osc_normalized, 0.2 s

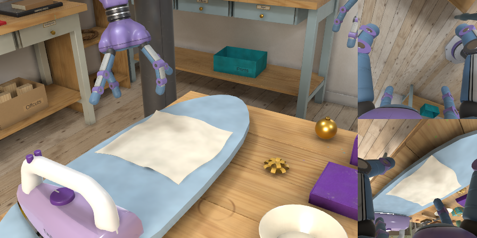R 464 -410 136, 30 -2 -95, 92 27 29, 130, tips 0 -75 179, 146 0 158, 0 74 179, -146 0 158. L 736 258 194, 0 0 -100, 0 -100 0, 195, tips 0 110 179, 110 0 179, 0 -110 179, -110 0 179. Camera 1244 -911 551, -68 55 -48, 65 76 -4

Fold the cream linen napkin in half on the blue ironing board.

[0.036, 0.135, -0.049, 0.120, -0.009, -0.035, -0.33, 0.000, 0.000, 0.000, 0.000, 0.000, 0.000, 0.000, 0.000, 0.000, 0.000, 0.000, 0.000, 0.000, 0.001, 0.000, 0.000, 0.000, 0.000, -1.00, 0.000, 0.000, 0.000, 0.000, 0.000, 0.000, 0.000, 0.000, 0.000, 0.000, 0.000, 0.000]
